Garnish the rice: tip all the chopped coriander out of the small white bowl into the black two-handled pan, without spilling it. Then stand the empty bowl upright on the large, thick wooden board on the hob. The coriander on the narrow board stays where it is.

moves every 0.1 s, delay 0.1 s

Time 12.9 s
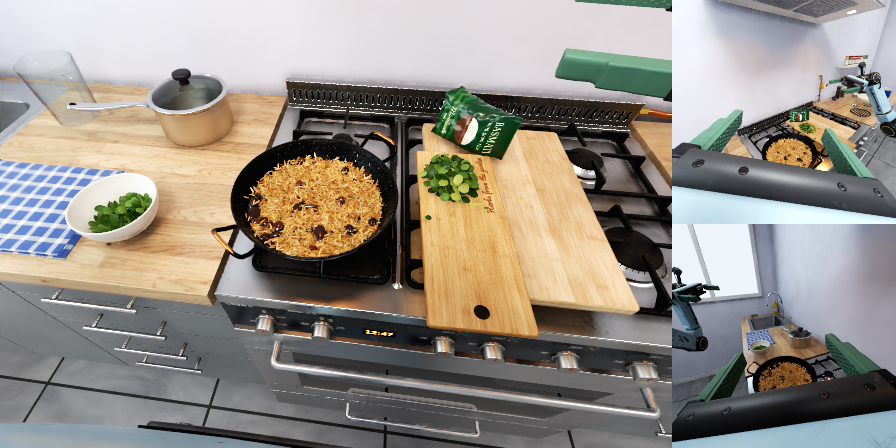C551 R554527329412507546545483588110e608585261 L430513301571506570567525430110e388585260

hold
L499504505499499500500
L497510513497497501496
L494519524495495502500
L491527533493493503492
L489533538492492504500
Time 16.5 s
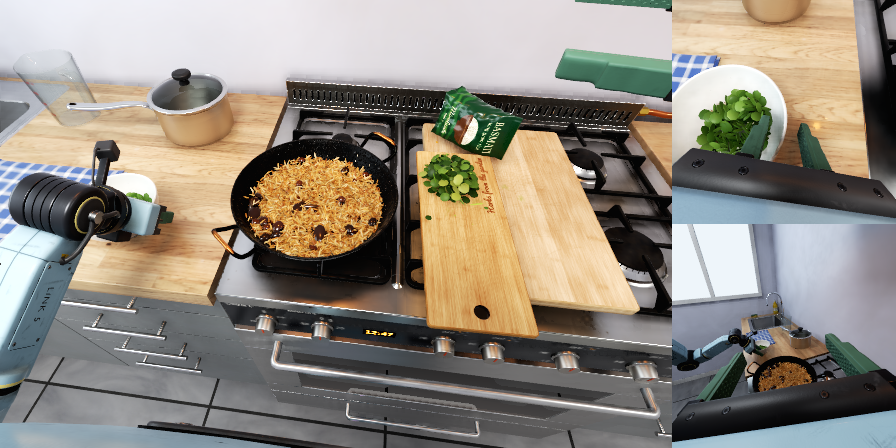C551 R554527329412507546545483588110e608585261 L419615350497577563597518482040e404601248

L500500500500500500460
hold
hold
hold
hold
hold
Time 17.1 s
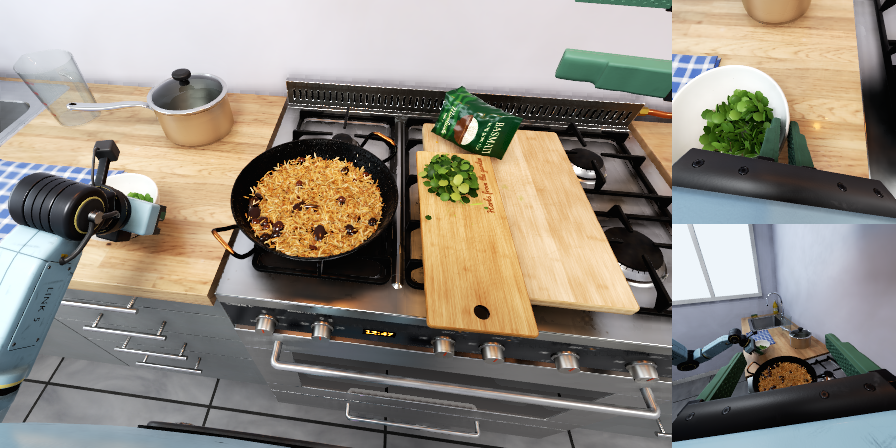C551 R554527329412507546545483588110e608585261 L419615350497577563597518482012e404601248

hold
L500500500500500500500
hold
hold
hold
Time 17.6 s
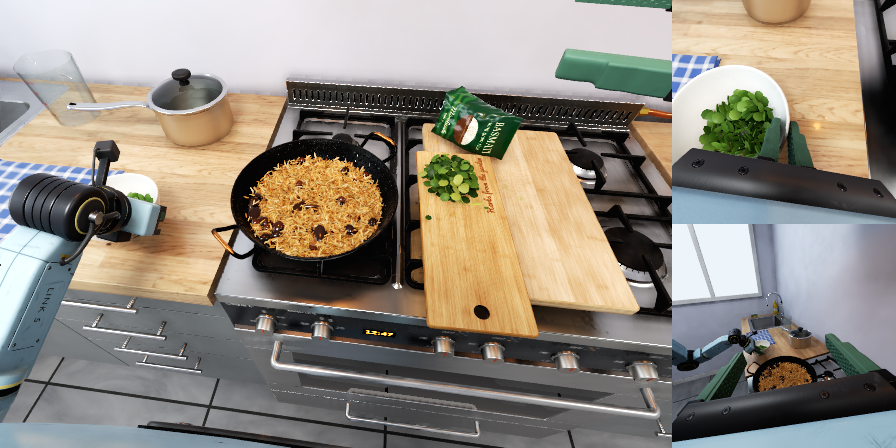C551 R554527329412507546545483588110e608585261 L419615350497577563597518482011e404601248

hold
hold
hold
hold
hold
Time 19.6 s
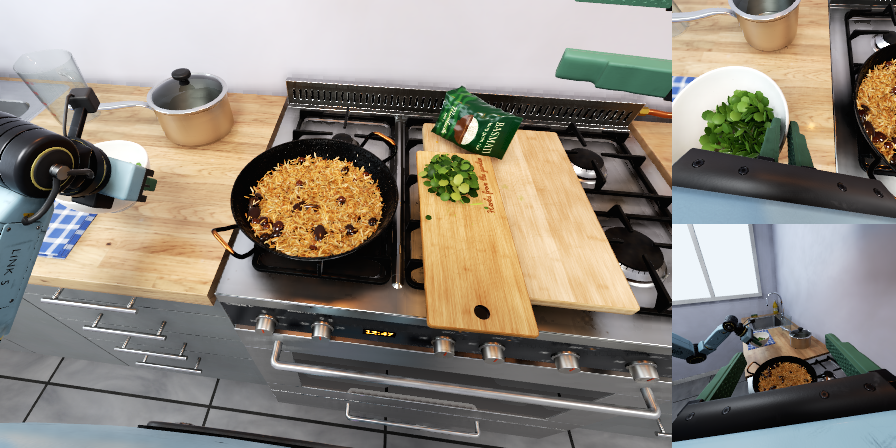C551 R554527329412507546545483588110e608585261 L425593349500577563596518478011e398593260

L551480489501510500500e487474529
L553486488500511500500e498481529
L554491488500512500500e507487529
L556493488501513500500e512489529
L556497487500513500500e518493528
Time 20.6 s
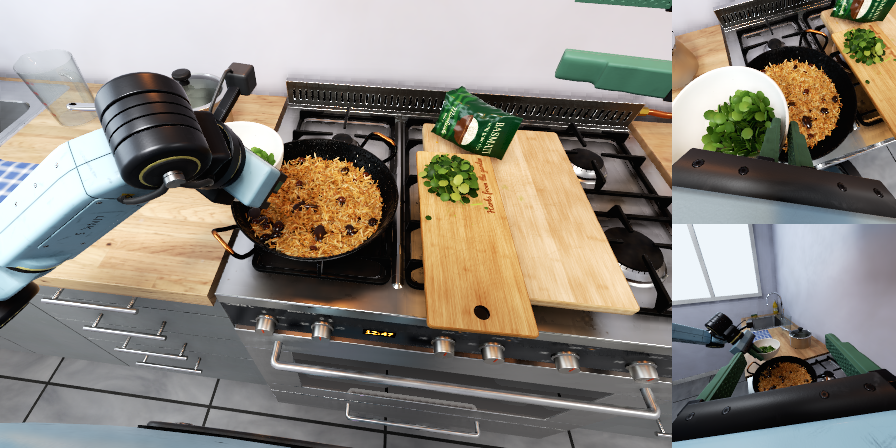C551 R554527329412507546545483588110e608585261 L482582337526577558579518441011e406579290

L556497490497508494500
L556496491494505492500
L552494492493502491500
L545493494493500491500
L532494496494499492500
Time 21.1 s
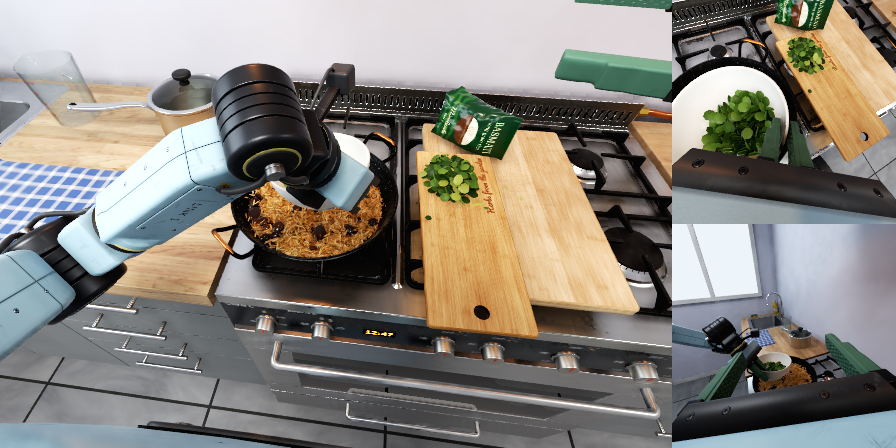C551 R554527329412507546545483588110e608585261 L512581332542578547572502431011e428580299

L519495498496499495500
L508497499498499498500
hold
L500499500501500500500
hold
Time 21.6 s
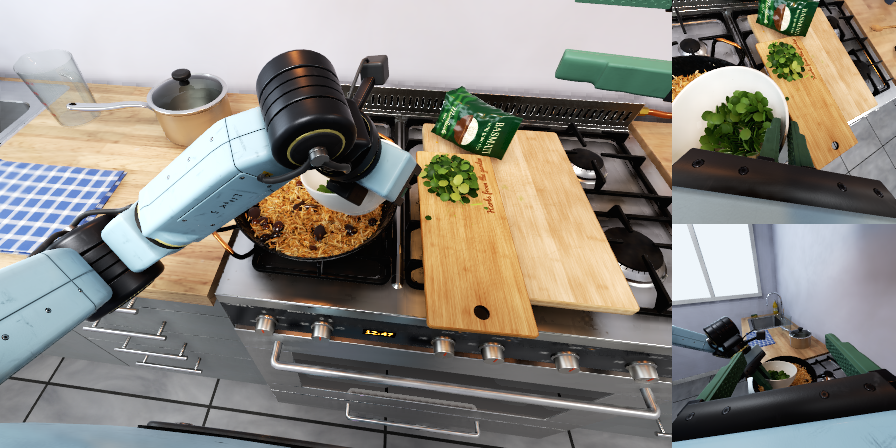C551 R554527329412507546545483588110e608585261 L522579331547578541573491433011e436581300

hold
hold
hold
hold
hold
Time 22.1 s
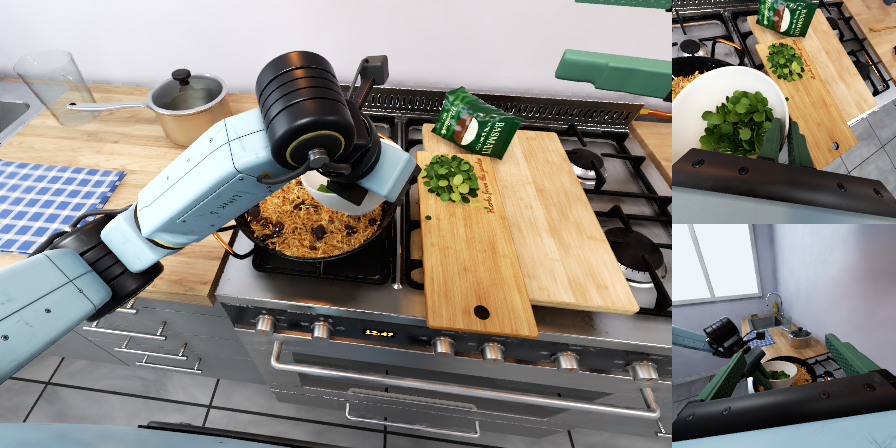C551 R554527329412507546545483588110e608585261 L522579331548577542573491432011e436581300

hold
hold
hold
hold
hold
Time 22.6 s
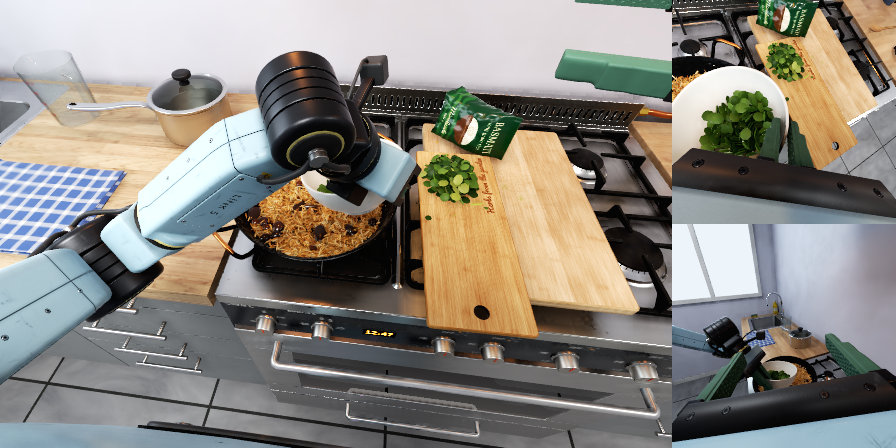C551 R554527329412507546545483588110e608585261 L522579331548577542573491432011e436581300

hold
hold
hold
L501497500498499497500
L503494500494498493500
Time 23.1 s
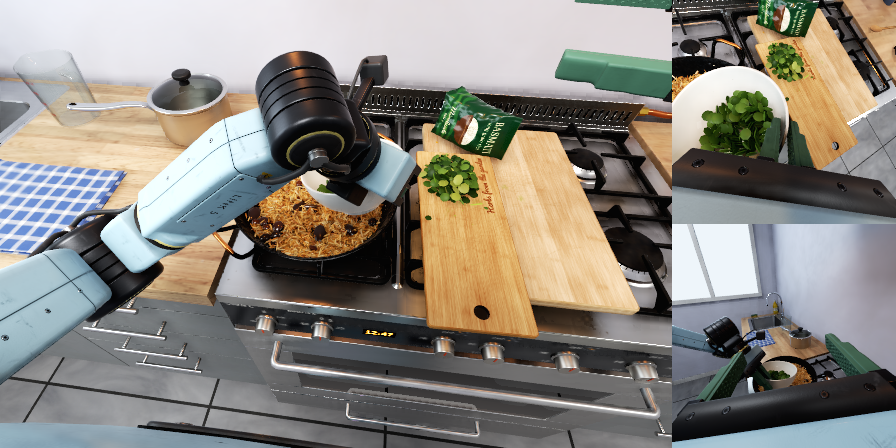C551 R554527329412507546545483588110e608585261 L522579331548577542573491432011e436581300

L503492500491497490500
L504490501490497488500
L503490502489497486500
L502490503489497486500
L500490504489497486500
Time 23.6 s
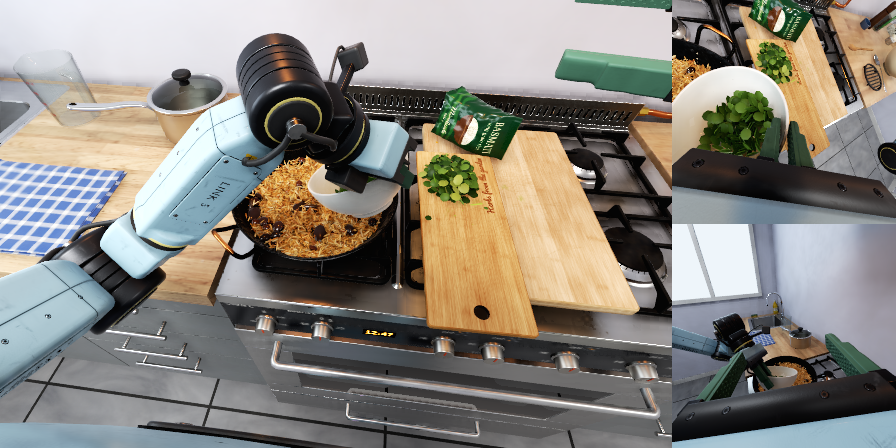C551 R554527329412507546545483588110e608585261 L524575332562572531572465440012e436584297

L500490505488497486500
L498491506488496487500e502510491
L496490507488496487500
L494491509488497487500
L492492511489497486500
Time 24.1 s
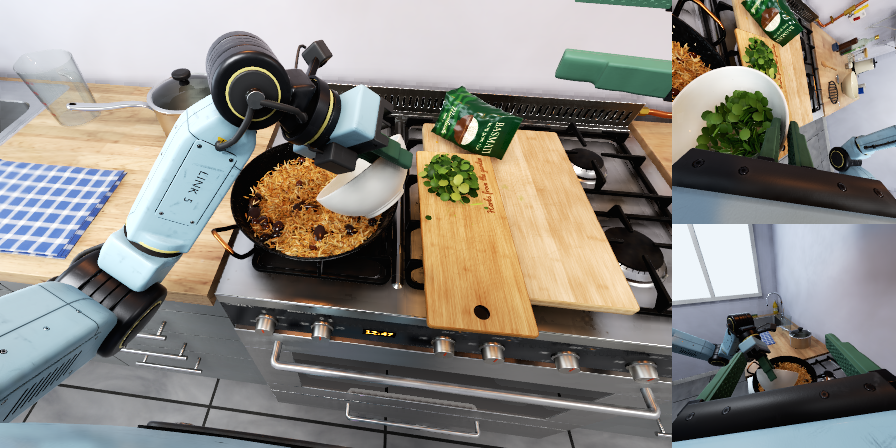C551 R554527329412507546545483588110e608585261 L523571335578560520562435456011e436589292

L490493512489496486500
L488493513488496486500
L487493514488496487500
L486494515488496487500
L485494515488496486500
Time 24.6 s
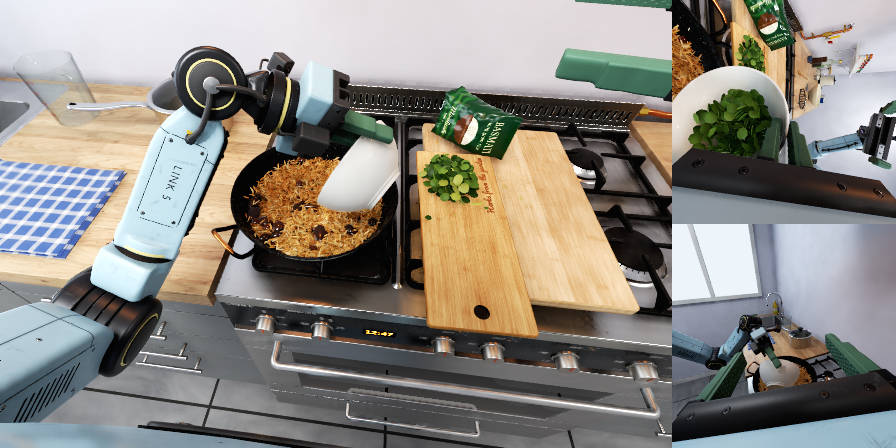C551 R554527329412507546545483588110e608585261 L517567341590541514543413476011e435593288

L484494515487496486500
L483494515488496486500
L483495515488496486500e505506493
L483497515487496486500
L483498514487496486500
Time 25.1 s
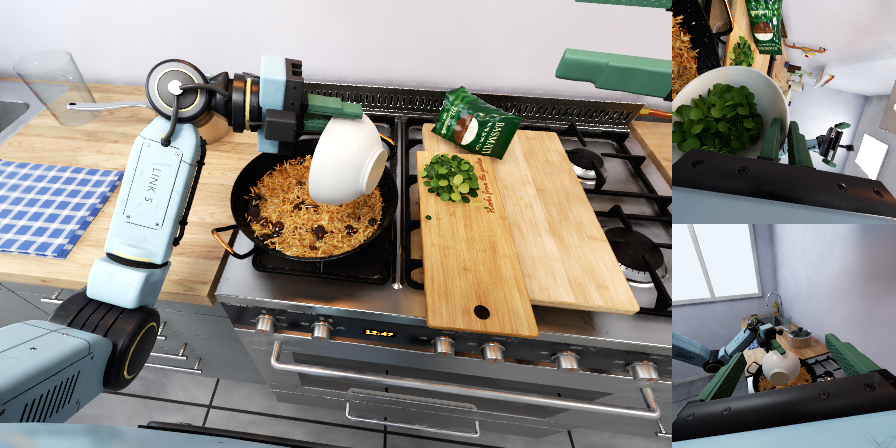C551 R554527329412507546545483588110e608585261 L508564350597519514519402500011e435596284

L482500514488496486500
L482500514488496486500
L482501513488496486500
L483502512487496486500
L483502511488496486500
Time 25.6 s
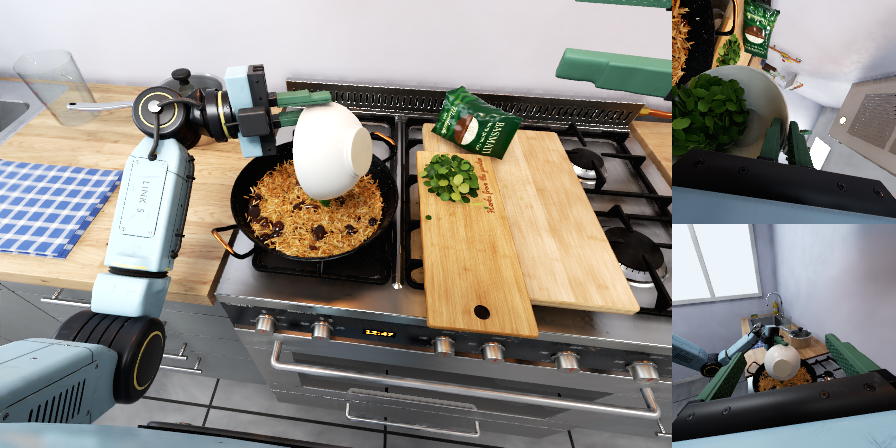C551 R554527329412507546545483588110e608585261 L499564357598497519493403523011e437599280

L484502510489497487500
L488503508491498490500
L492502505494498493500
L496500502497499496500
L499499501498500498500
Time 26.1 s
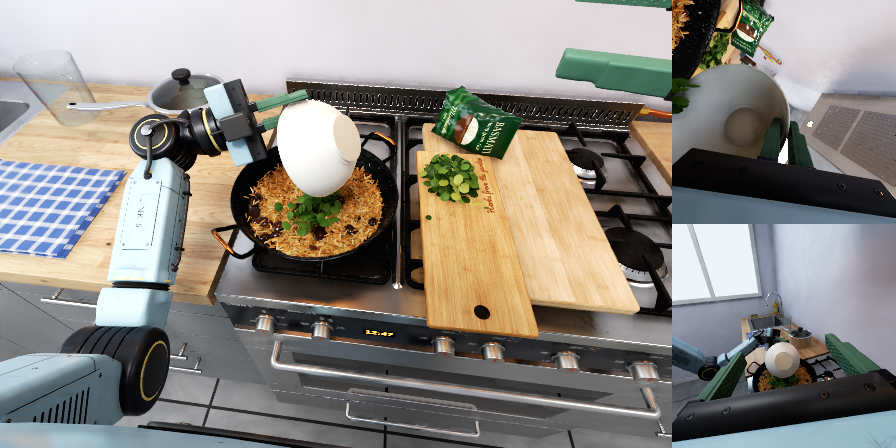C551 R554527329412507546545483588110e608585261 L491566362595481526472412539011e439601277

hold
hold
hold
hold
hold
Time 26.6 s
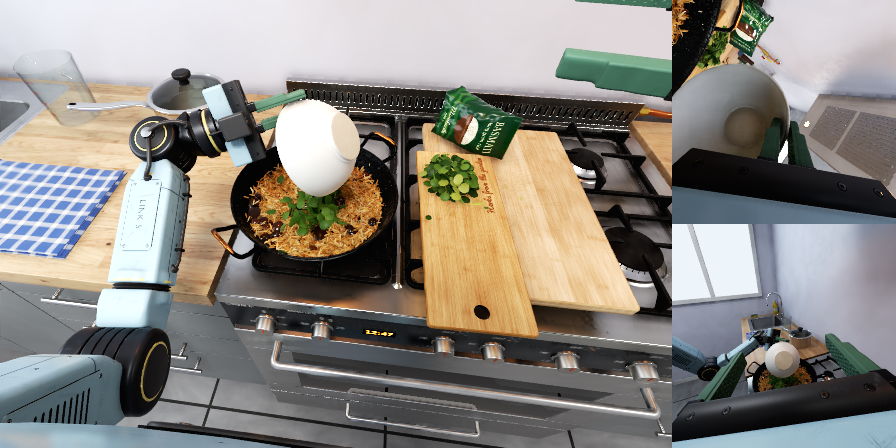C551 R554527329412507546545483588110e608585261 L491566362595480526471413540011e439601277

R502496500 L501498497504502500500
R504491499 L503496495508503502500e502497505
R507485499 L504494493512505504500e501495508
R510481499 L505493491515506505500e499494510
R511479499 L504494490516507505500e497493510
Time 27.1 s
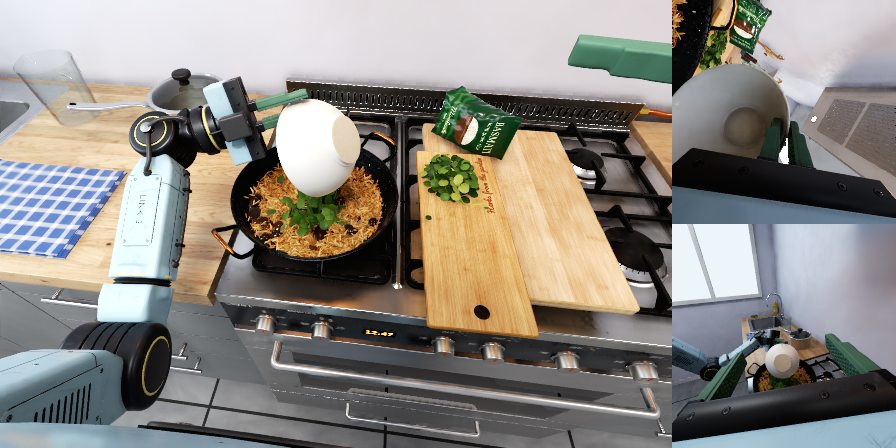C551 R555523329411507546545483588110e609582262 L492564360596482519476408531011e439600279

R511480499 L504494490516507504500e497493510
R508484498 L504495490515507504500e497493509
R505489499 L504496490515507505500e498494509
R503494500 L504496489516506505500
R501498500 L503497489516506505500
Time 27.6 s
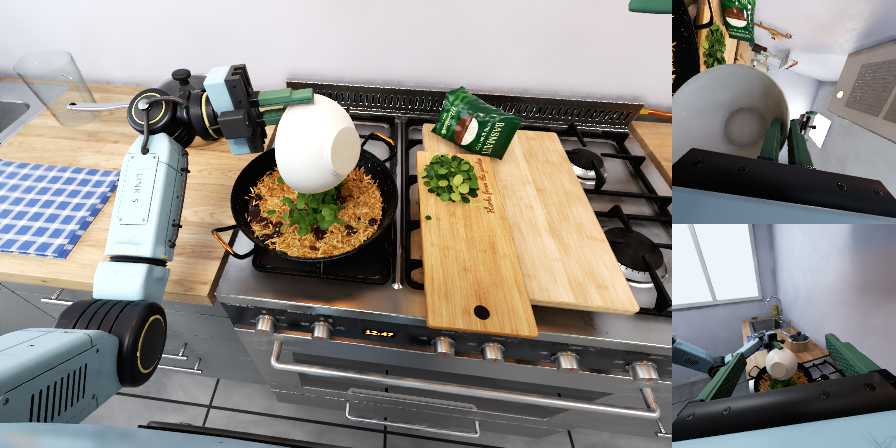C551 R560514328411507546545483588110e613576266 L494562355599489502489401505011e437596284

L503498489516507505500
L503499489516507505500
L506499489516507505500
L509500488516507505500
L514501487516507505500
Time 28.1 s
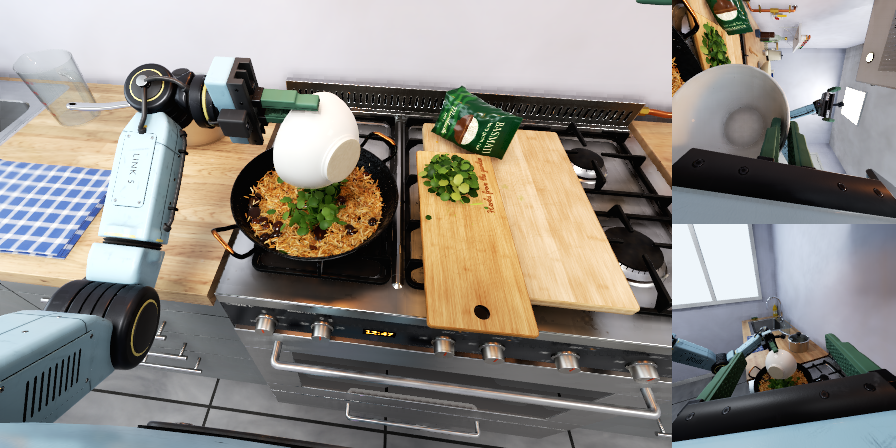C551 R561514328411507546545483588110e613575266 L497561349599501488498403475011e435593288

L518502486516507505500
L524503484516507505500
L528503484516506505500e513498503
L531504483516506505500e515499502
L534505482516507505500e516498503
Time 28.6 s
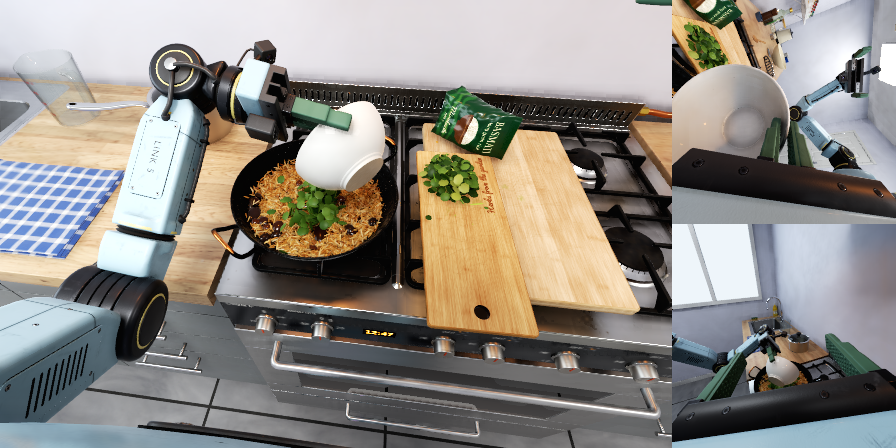C551 R561514328411507546545483588110e613575266 L508563341596517478503415447011e439591290

L537506482516507505500e516497504
L540506482516507505500e518496504
L542507482516506505500e520496503
L543508482517506505500e521495503
L543509483517507505500e522494504
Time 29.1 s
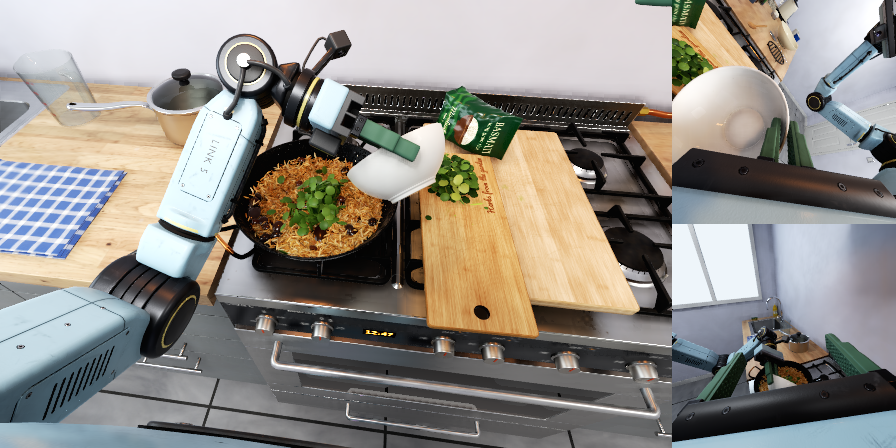C551 R560514328411506546545483588110e613575266 L529567332590535474503436424011e448590292

L544510483516507506500e524492504
L545511483516506506500e525491503
L544511484516506505500e525490503
L543512485516507505500e525489503
L542513486517507505500e526488502
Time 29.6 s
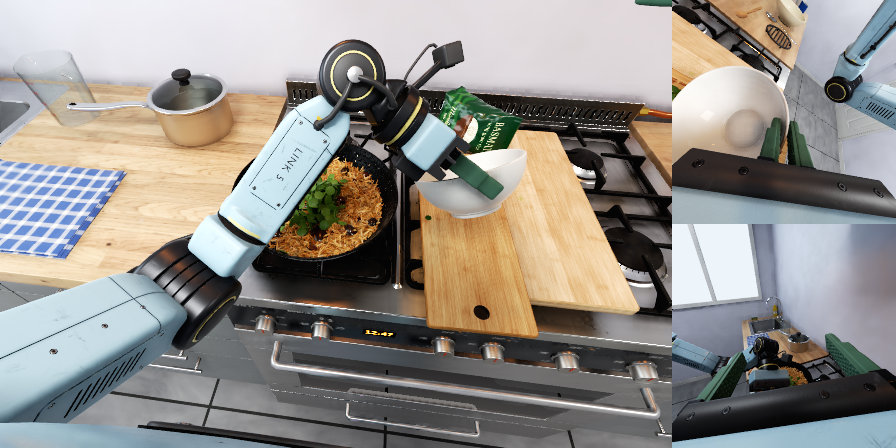C551 R561514328411506546545483588110e613576266 L553573323582552477498462408011e461585294

L541514487517506505500
L539514488516506505500
L536515490516506505500e520481506
L533516492517506505500e517479507
L529517493517506506500e516478507
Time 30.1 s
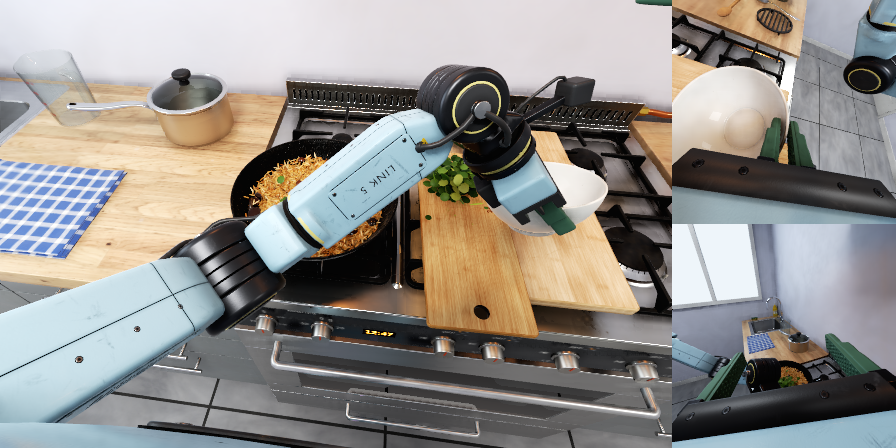C551 R561514328411506546545483588110e613575266 L575581316573566484488490401011e474577295

L526518494517506505500e518480505
L523520496516506505500e517484501
L520521497513505504500e516484501
L515521498509503503500e510487501
L509520499e505492501
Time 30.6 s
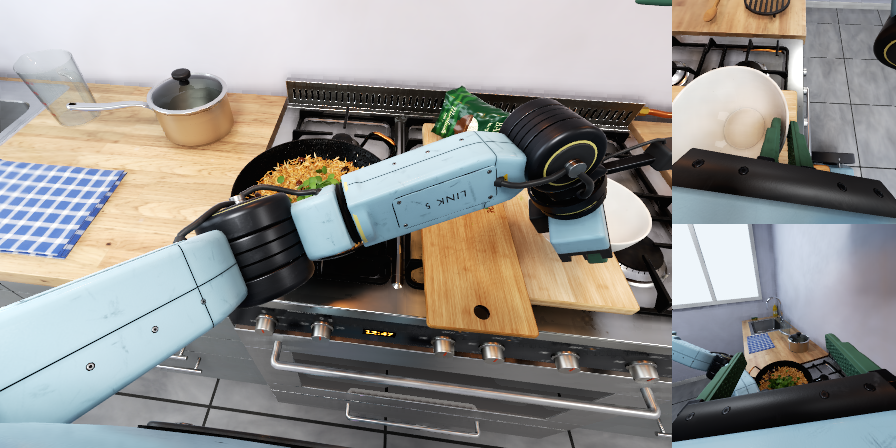C551 R560514328411506546545483588110e613575266 L589592313565576497476517404011e483567297

L504517500
L501513501501500499500
L500507500
L499502500
hold
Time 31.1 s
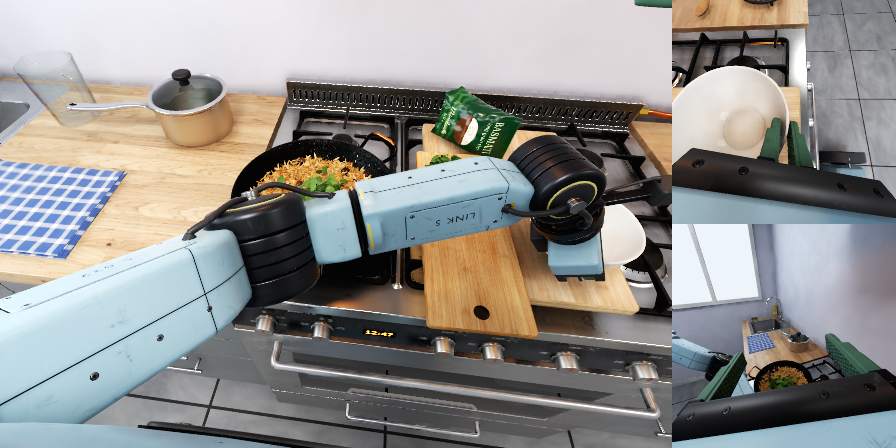C551 R561514328411506546545483588110e613576266 L592601313564577499474520405011e485566296

L500499501501500500500
hold
L500498500
L499499500
L499501500
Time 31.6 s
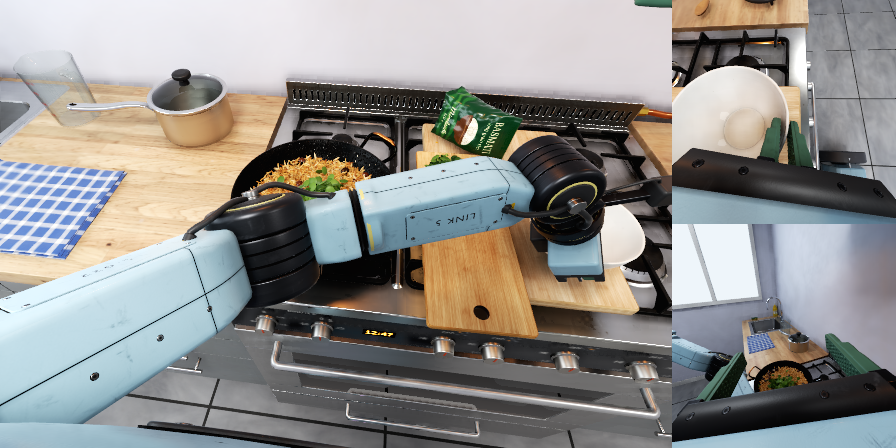C551 R561514328411506546545483588110e613576266 L592601313564577499474520405011e485566296

L500503500
L500504500
L500504500e499498503
L500505500e499496504
L500504501e499496503
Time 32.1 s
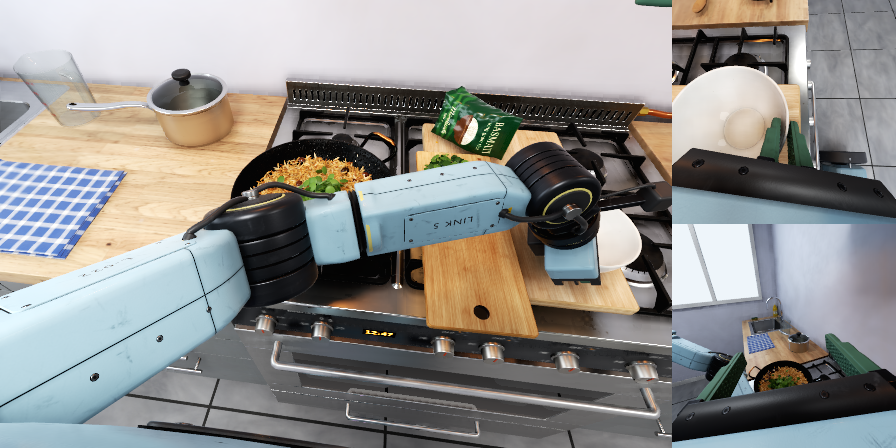C551 R561514328411506546545483588110e613575266 L592603313564577499474520405011e484566297

L500504500
L499505500
L500499500
hold
L500499501
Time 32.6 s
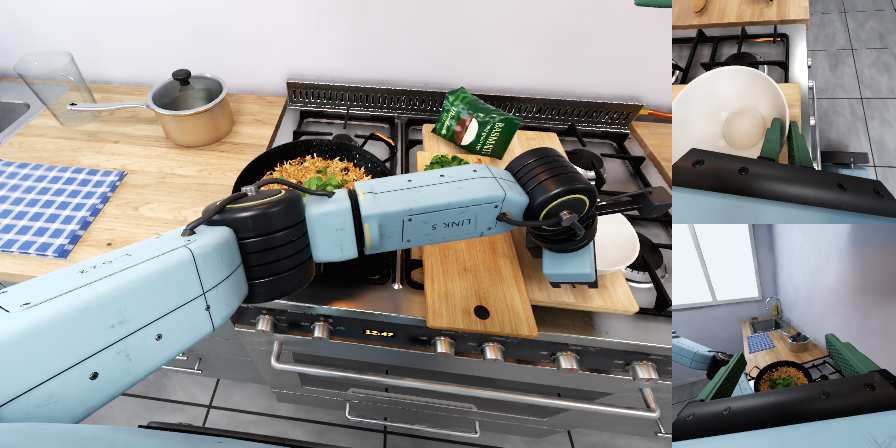C551 R561514328411506546545483588110e613576266 L592604313564577499474520406011e484566297

hold
hold
hold
L500500500500500500529
hold
hold
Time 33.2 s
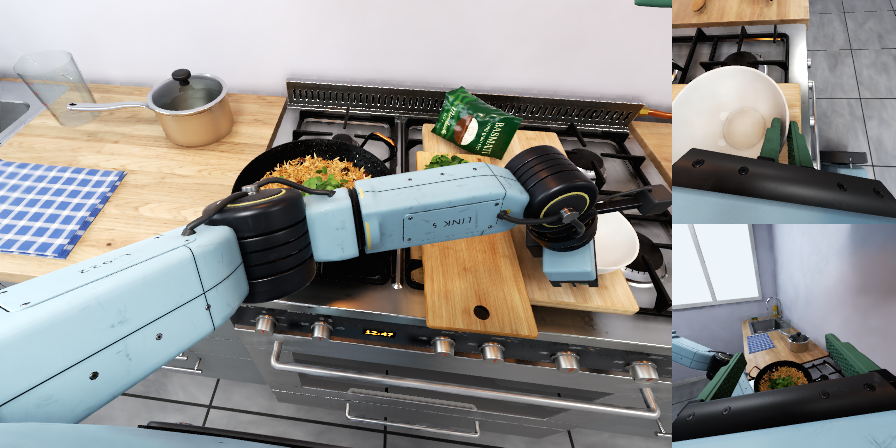C551 R561514328411506546545483588110e613576266 L592604313564577499474520405012e484565297

hold
hold
hold
L498498500
L494493500
L488487500
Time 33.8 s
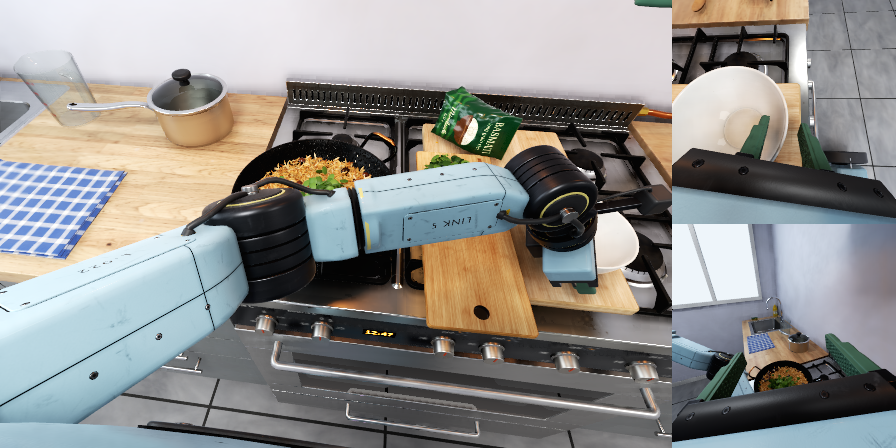C551 R561514328411506546545483588110e613576266 L592604313564577499474520405040e484565297

L481479499
L476473496
L472471488
L471472480
L474478473
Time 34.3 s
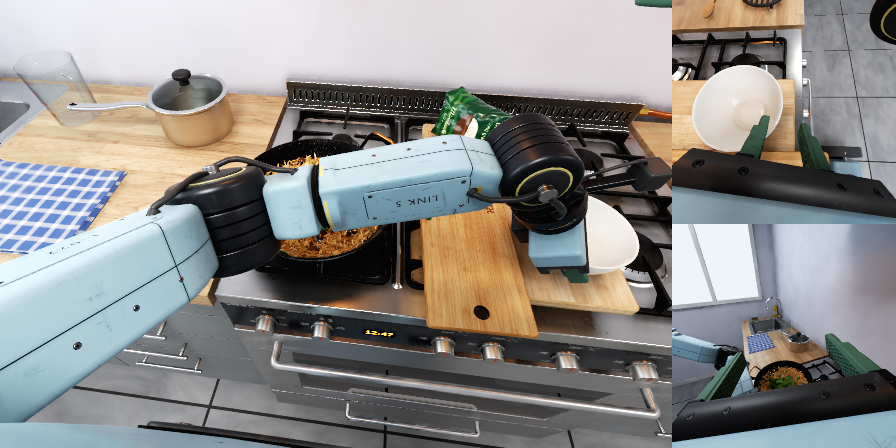C551 R561514328411506546545483588110e613576266 L581592310564577500475521405040e473564304

L478485471
L485492475
L491496483
L496498491
hold
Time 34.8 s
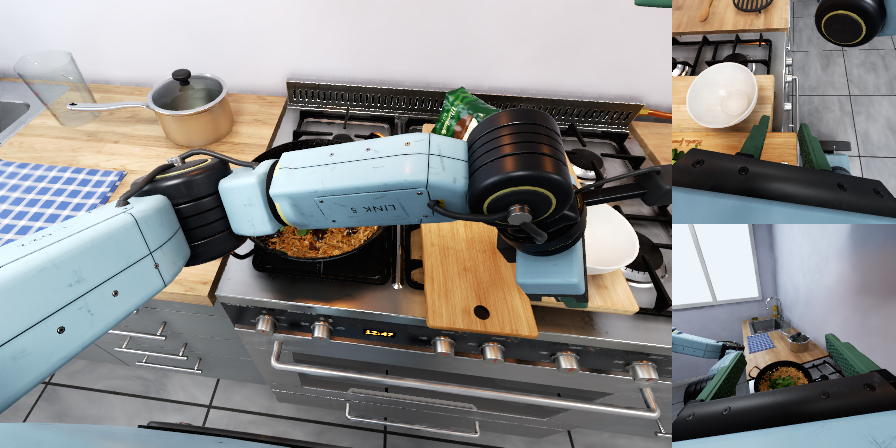C551 R561514328411506546545483588110e613576266 L571584298564577500475521405040e466565307

hold
hold
hold
hold
hold
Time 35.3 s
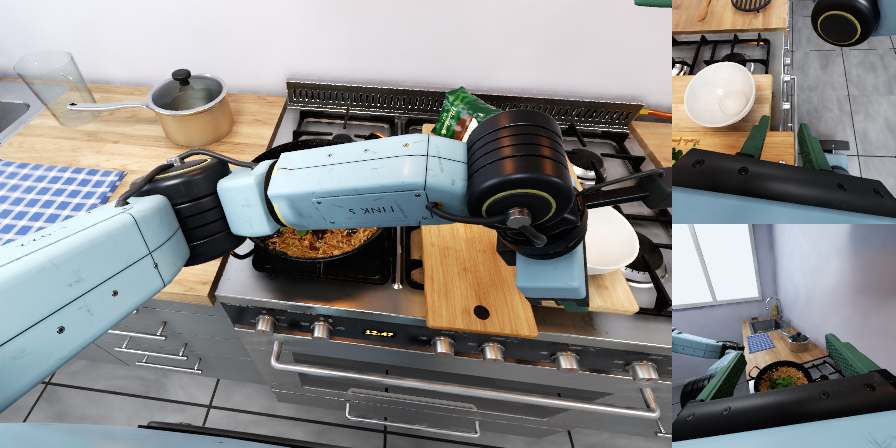C551 R560514328411506546545483588110e613576266 L571584297564577499475520405040e465565307

hold
hold
hold
hold
hold
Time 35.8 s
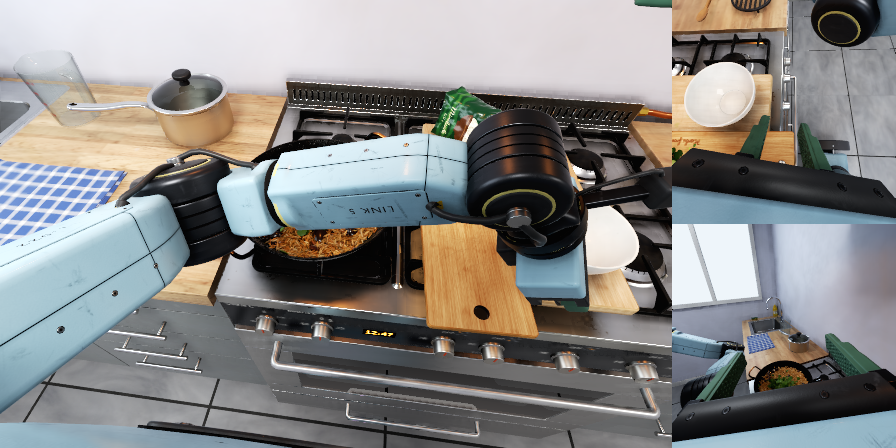C551 R561514328411506546545483588110e613576266 L571584297564577499474520405040e465565307

done
